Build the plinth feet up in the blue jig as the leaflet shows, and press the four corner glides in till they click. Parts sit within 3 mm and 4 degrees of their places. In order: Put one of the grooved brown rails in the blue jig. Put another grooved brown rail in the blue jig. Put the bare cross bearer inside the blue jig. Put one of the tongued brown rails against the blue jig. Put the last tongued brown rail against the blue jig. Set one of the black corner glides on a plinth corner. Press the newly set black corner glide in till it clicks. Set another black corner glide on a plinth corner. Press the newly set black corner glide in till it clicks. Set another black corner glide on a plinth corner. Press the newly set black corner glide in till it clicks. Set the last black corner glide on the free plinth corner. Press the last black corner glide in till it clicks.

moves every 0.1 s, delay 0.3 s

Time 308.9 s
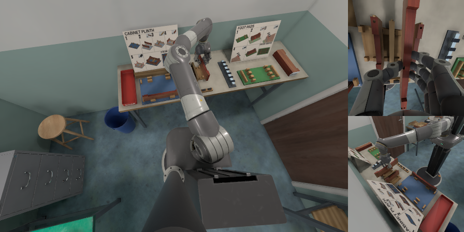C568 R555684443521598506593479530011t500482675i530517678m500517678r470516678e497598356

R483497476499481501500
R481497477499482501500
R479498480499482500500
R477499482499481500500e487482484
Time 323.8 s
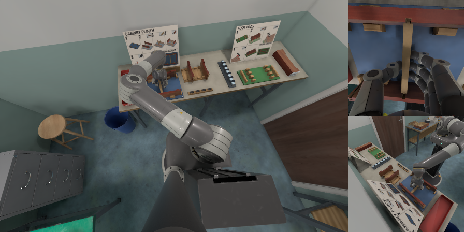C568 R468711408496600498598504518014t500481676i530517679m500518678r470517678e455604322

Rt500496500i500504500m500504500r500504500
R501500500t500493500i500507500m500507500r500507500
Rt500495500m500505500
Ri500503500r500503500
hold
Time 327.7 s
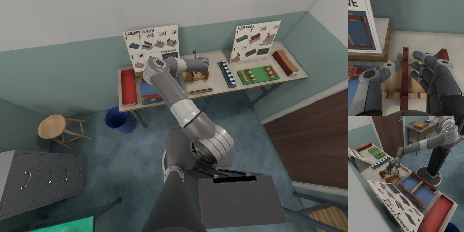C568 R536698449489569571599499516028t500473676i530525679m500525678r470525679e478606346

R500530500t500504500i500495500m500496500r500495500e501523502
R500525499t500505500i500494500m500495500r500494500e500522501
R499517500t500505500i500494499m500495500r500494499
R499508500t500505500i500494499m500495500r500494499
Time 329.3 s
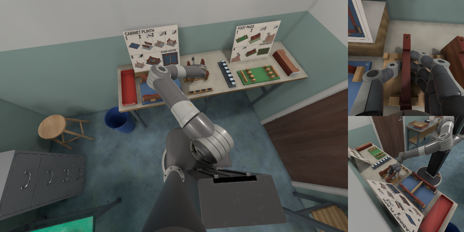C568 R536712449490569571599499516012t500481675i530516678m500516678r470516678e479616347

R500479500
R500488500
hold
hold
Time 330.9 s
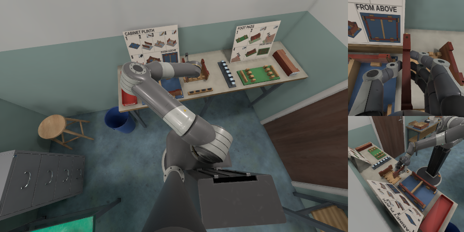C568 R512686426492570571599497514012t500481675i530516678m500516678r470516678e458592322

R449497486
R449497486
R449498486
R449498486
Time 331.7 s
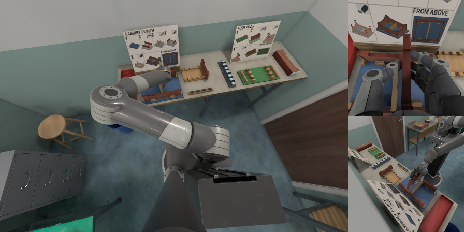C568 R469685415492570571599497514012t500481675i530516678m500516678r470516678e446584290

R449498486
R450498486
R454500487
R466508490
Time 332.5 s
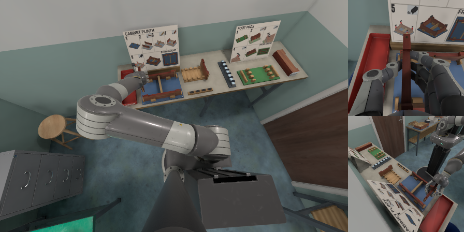C568 R430688405492570571599497514012t500481675i530516678m500516678r470516678e447578280

R501502500
hold
hold
R500501500
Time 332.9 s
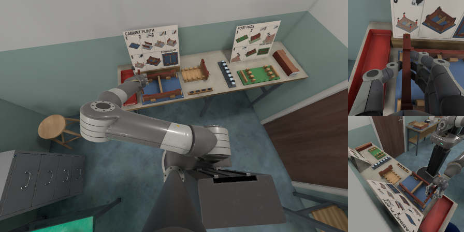C568 R430692404492570571599497514012t500481675i530516678m500516678r470516678e444583280

R500503500500500499500t500524489i500485494
R501505499
R501507499
R500509500
R500508500
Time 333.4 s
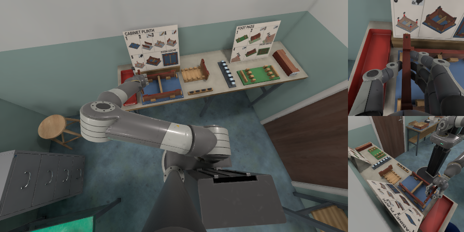C568 R430693405492570571599497514012t500481675i530516678m500516678r470516678e444585280

R501505500
hold
hold
hold
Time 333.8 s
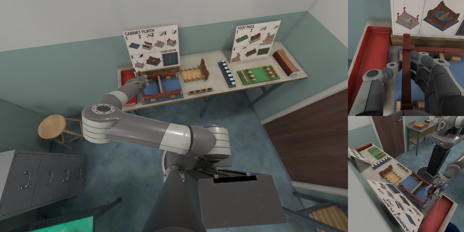C568 R430697404492570571599497514012t500481675i530516678m500516678r470516678e443588279

R500506500
R500514500
R500522500
R501526500
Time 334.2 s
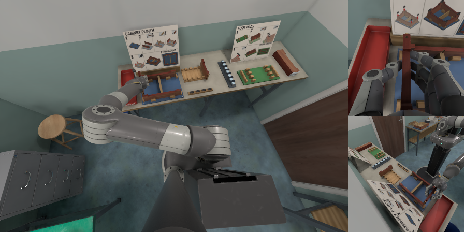C568 R430698404492570571599497514012t500481675i530516678m500516678r470516678e442590279

R501525500
R501521500
R501515499
R500510499t500518492i500488495m500490496r500489496
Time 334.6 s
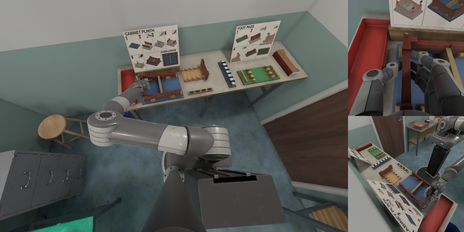C568 R430710405493570571599496514012t500481675i530516678m500516678r470516678e440601279

Rt500506498i500496499m500496499r500496499
Rt500499500i500501500m500501500r500501500
R500500500500500500500t500498500i500502500m500502500r500502500
Rt500497500i500503500m500503500r500503500
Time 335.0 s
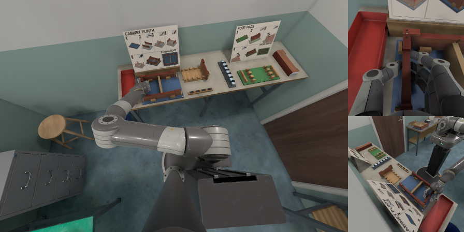C568 R430713405492570571599497514014t500479676i530517678m500517678r470517678e439606278

Rt500496500i500504500m500504500r500504500
Rt500492500i500508500m500508500r500508500
Rt500495500
hold
R500498500t500499500
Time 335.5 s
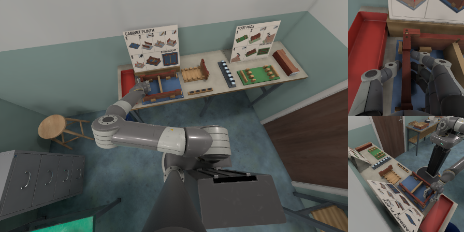C568 R430714405493570571599496514021t500476676i530520678m500520678r470520678e439606278

R500487500
R501473499
R501458499e509454504
R502450500i500499500r500499500e514444506
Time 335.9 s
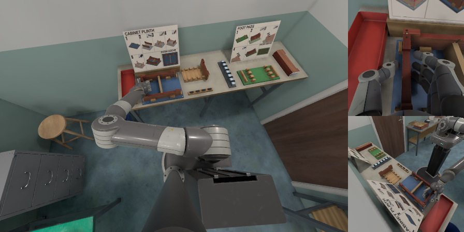C568 R430713404493570571599496514031t500472676i530526678m500526678r470526678e439604278

R510451504t500503499i500498499m500498499r500498499e516448507
R521458509t500502500i500498500m500498500r500498500e515460508
R536476515t500503500i500498500e508483509
R547494519t500506498i500497499m500497499r500497499e500505512
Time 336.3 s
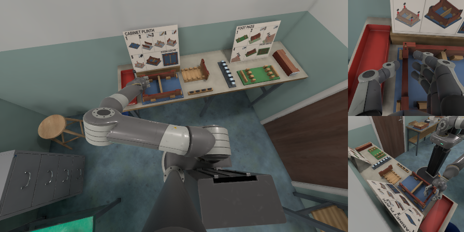C568 R430694404492569571599497514031t500472676i530526678m500526678r470526678e444583279

R552502521t500500501i500501500m500500501r500500501e496515515
R552501521500500501500i500501500m500501500r500501500e498515521
R552501520t500497501
R552501520
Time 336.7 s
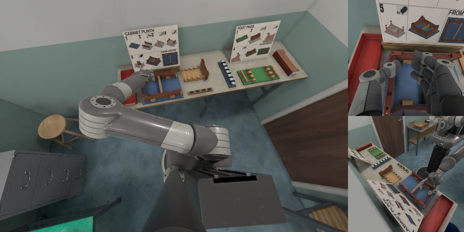C568 R448685411493570571599496514024t500476675i530523677m500524677r470523678e446582285

R552502519500499500500
R551502519
R551501519
R551501519
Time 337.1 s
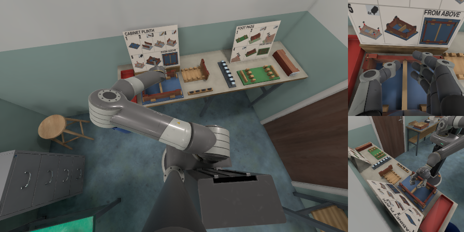C568 R470686420492570571599497514028t500473676i530524678m500525678r470525678e446588296

R551501519
R552501520
R553500520
R552500519500500501500
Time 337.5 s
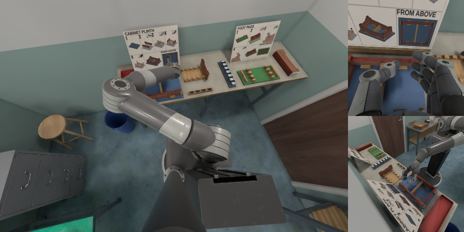C568 R493687428491570571599497515029t500473676i530524678m500525678r470525678e452592313

R551500518
R551500519
R551500520
R552501520499500500500
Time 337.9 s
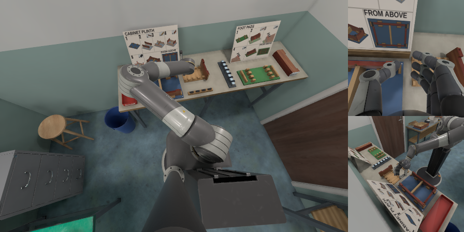C568 R516687437491570571599498515029t500473676i530524678m500525678r470525678e464595330

R552501519e538509533
R552501519e537511529
R551501519e541511528
R551502519e542511525
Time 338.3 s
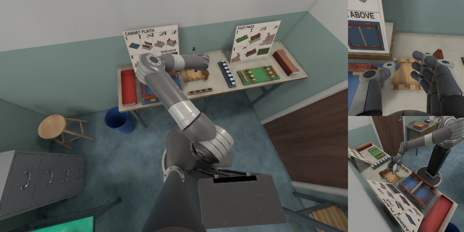C568 R542688446490571570599498515029t500473676i530524678m500525678r470525678e480598346

R545510516500499500500e540516522
R536518513e534518517
R520521508501500500500e520519510
R507520503
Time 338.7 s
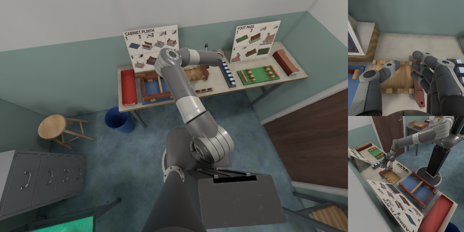C568 R562689453490571570599498515029t500473676i530524678m500525678r470525678e498603357

R500513500
hold
hold
hold
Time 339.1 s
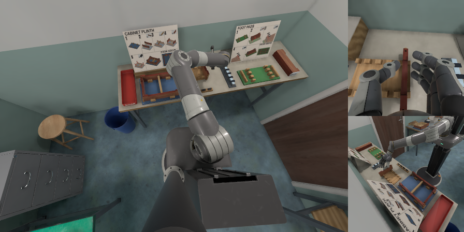C568 R570697456489570570599499516029t500473676i530524678m500525678r470525678e505609360

hold
hold
hold
R499500500
hold
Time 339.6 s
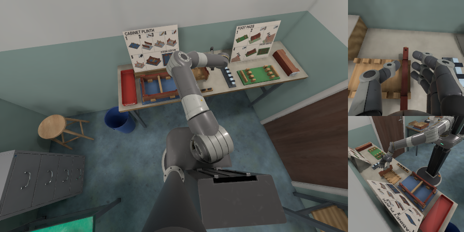C568 R570698456490570570599498516029t500473676i530524678m500525678r470525678e504609360

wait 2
R500509499
R500520499
R500527499
R500529499500501500500t500504500i500497500m500497500r500496500
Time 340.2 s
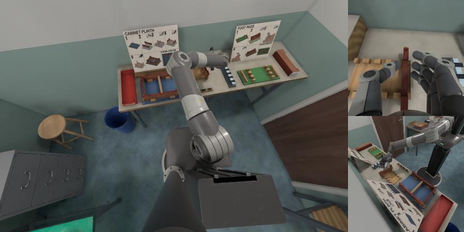C568 R569698456490570570599498516029t500473676i530524678m500525678r470525678e504610360

R501524499t500505500i500496500m500496500
R500516500t500505500i500496500m500496500r500495500e501513500
R500509500t500505500i500496500m500496500r500495500e500511500
R500504500t500505500i500496500m500496500r500495500e500504500
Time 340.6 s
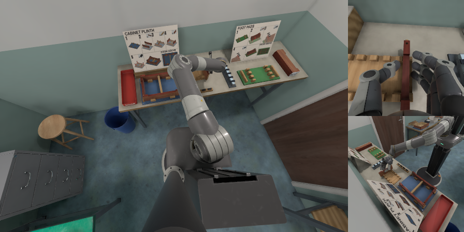C568 R569710456490571570599499516026t500475676i530523678m500524678r470523678e506617361

R500501500t500505500i500496500m500496500r500495500
Rt500499500i500496500m500496500r500501500
Rt500502499i500499500m500501500r500499499
Rt500511496i500496499m500496499r500494498
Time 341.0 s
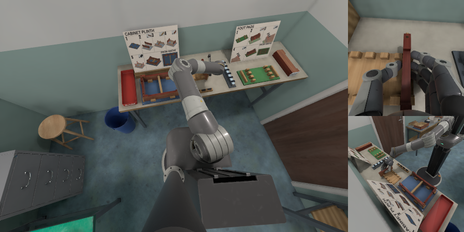C568 R570713456490570570599498515016t500480676i530518678m500519678r470518678e506619361

R500499500t500522491i500492497m500491497r500489497
R500493500t500527487i500487495m500487495r500486495
R500484500i500486494
R500475500i500485494m500486494r500485494
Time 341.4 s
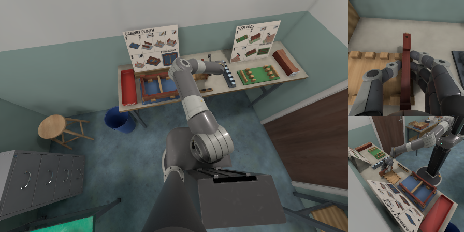C568 R569713456490570570599498515013t500481676i530518678m500518678r470517678e506619361

R501470499m500486495
R501475499e497488499
R500484500e498492499
R499493500e500495500
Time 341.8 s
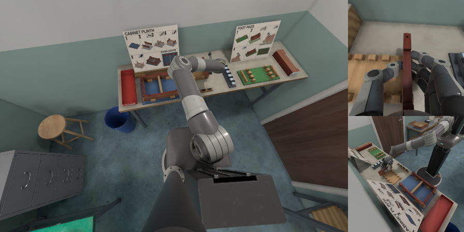C568 R569704456490570571599498515012t500482675i530517678m500517678r470517678e505612360

R500497500e500498500
Re500500500
hold
R499499498
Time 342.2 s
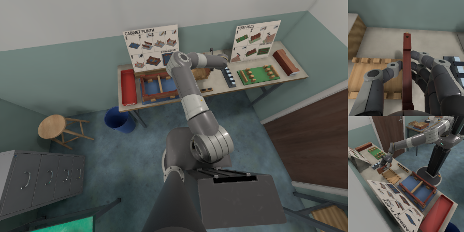C568 R570700456490570570599498515012t500482675i530517678m500517678r470517678e504610360

R494493491
R488487481
R480480471499501499500e469481485
R474477465499502498500
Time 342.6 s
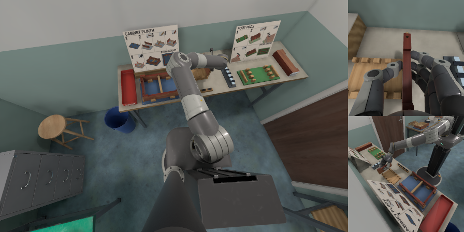C568 R569699455490570570599498515012t500482675i530517678m500517678r470517678e502609359

R467479465
R462483468499501499500
R458488474
R453491478e462488467
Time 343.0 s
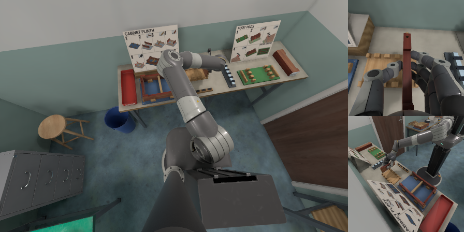C568 R560691442493571570599497513012t500482675i530517678m500517678r470517678e487599350

R450494481
R449496482
R449497483
R450496483
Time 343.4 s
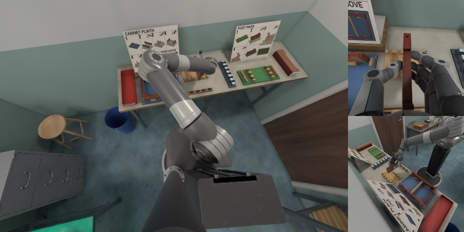C568 R537686430494571570599496513012t500482675i530517678m500517678r470517678e470593336

R451496483
R454497483
R465506487
R477516492
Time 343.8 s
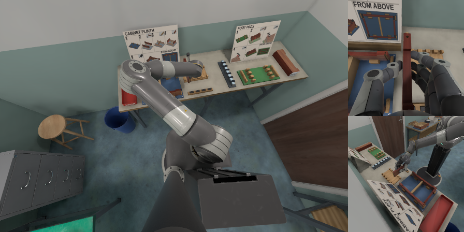C568 R515684423494571570599496513012t500482675i530517678m500517678r470517678e457588319

R489520497
R497518499
R501510500
hold
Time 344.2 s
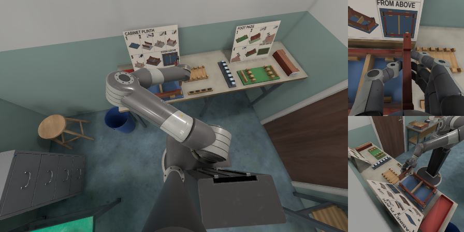C568 R503690419494571570599496513012t500482675i530517678m500517678r470517678e451591310

hold
R500500499
hold
R500500499500500499500
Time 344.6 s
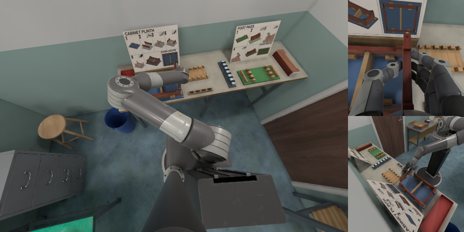C568 R503692419494571570599496513012t500482675i530517678m500517678r470517678e451594311

R501501499
R501505499
R501508500
R500509500
R500508500
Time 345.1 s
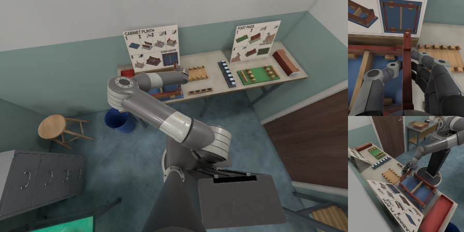C568 R504694419494571570599495513012t500482675i530517678m500517678r470517678e450595311

hold
R500501500
hold
hold
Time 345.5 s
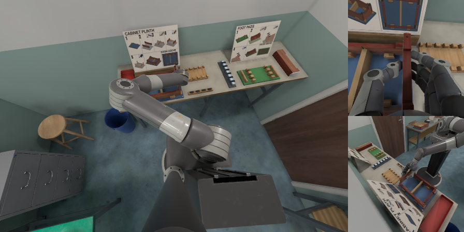C568 R504697419494571570599495513012t500482675i530517678m500517678r470517678e450598312

R500507500
R500515500t500524489m500486494
R500522500501499500500
R501526499
R501525499
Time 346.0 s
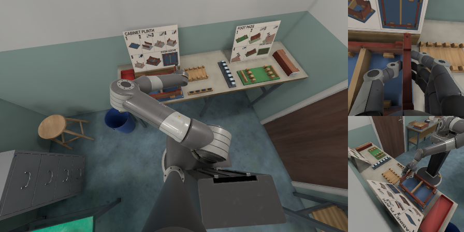C568 R504700419494571570599495513012t500482675i530517678m500517678r470517678e450602312

R500521500e499521501
R500515500e499515500
R500509500t500519492i500489496m500490496r500488496e498509500
Rt500506498i500496499m500496499r500496499
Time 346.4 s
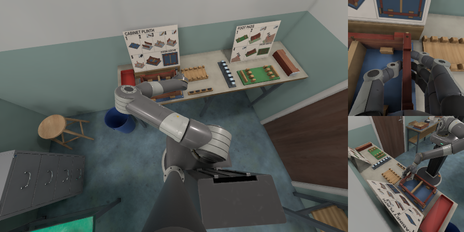C568 R504712419494571570599495514012t500482675i530517678m500517678r470517678e449613313

Rt500499500i500501500m500501500r500501500
Rt500498500i500502500m500502500r500502500
Rt500497500i500503500m500503500r500503500
Rt500496500i500504500m500504500r500504500
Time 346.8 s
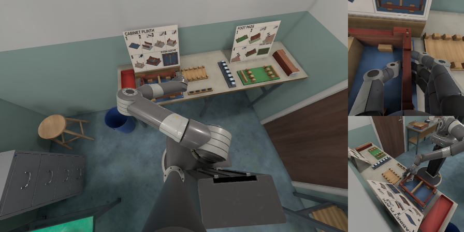C568 R504714419494571570599495514015t500480676i530519678m500519678r470518678e449615313

Rt500492500i500507500m500507500r500507500
hold
hold
R500491500
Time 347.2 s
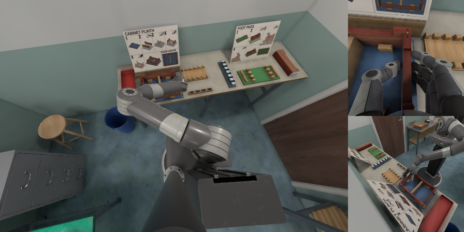C568 R504714419494571570599495514024t500476676i530523678m500523678r470522678e449615313

R500480500
R500468499
R502460499
R508459496
